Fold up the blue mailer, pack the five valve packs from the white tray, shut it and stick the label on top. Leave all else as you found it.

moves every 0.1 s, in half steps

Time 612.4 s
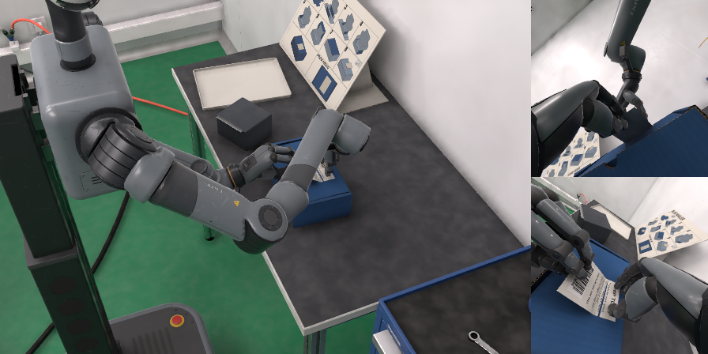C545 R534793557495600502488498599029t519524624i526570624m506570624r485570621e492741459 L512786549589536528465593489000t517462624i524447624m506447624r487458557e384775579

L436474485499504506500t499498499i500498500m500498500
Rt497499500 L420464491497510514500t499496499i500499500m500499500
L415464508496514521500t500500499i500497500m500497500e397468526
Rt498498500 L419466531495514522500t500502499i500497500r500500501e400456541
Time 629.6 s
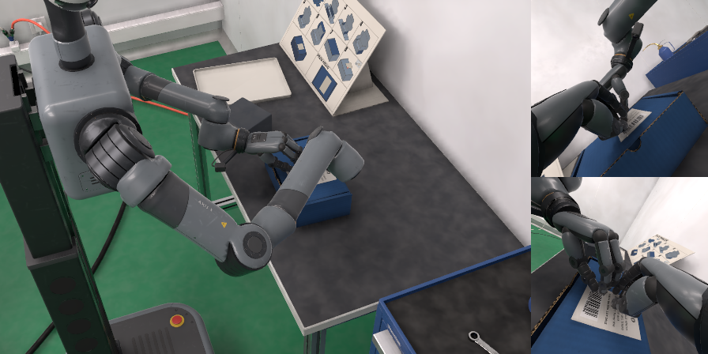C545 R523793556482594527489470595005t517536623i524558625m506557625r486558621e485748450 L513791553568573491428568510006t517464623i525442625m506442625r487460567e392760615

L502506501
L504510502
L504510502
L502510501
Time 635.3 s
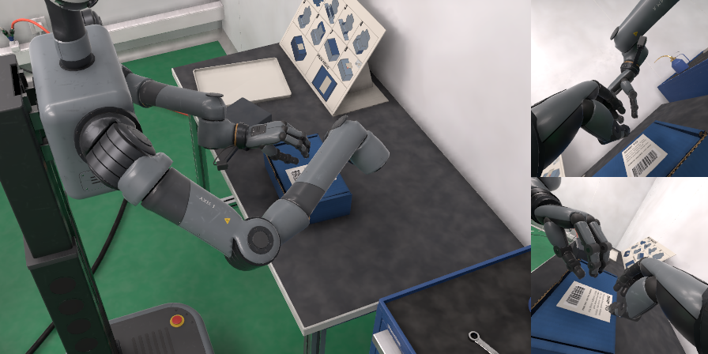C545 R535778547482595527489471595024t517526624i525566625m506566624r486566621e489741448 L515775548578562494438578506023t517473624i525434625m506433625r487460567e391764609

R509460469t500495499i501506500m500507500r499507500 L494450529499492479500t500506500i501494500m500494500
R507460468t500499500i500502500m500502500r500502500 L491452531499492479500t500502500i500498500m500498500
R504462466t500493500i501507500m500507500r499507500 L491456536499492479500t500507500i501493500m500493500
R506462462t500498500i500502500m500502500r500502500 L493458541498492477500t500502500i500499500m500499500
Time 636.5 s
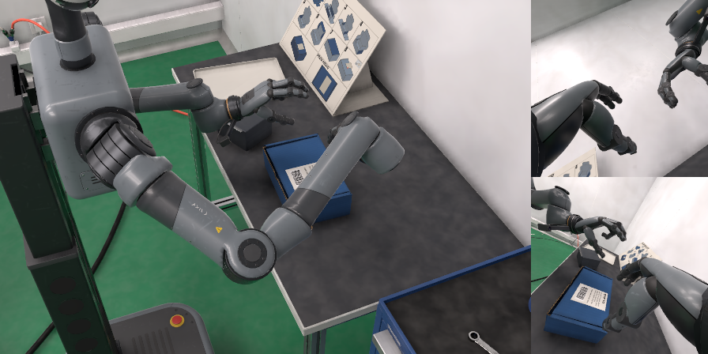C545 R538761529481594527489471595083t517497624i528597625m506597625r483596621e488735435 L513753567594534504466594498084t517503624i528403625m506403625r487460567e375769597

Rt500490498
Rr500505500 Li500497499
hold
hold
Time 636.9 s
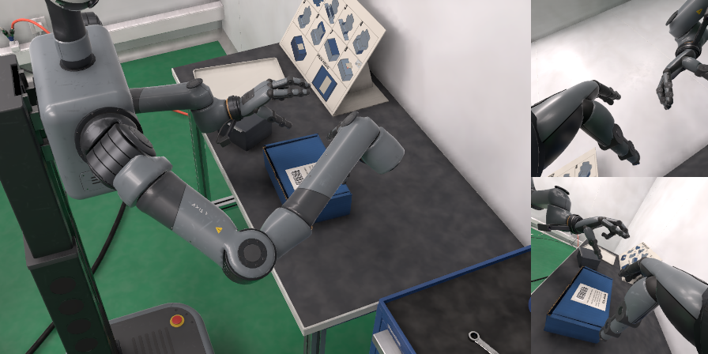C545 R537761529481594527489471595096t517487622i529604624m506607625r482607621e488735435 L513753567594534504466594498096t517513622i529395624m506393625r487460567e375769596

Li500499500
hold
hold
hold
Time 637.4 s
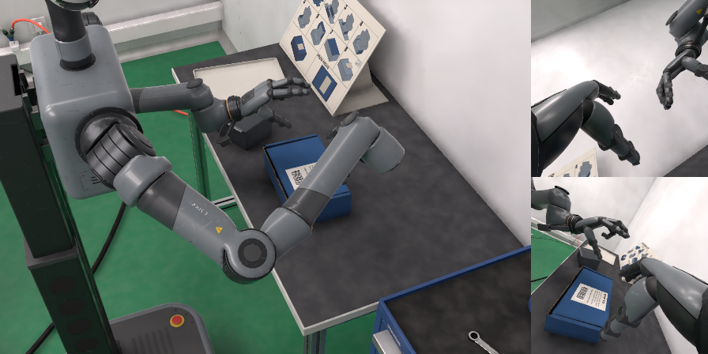C545 R538761529481594527489471595096t517487622i529604624m506607625r482607621e488735435 L513753567594534504466594498096t517513622i529394623m506393625r487460567e375769596

hold
hold
hold
hold
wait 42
done
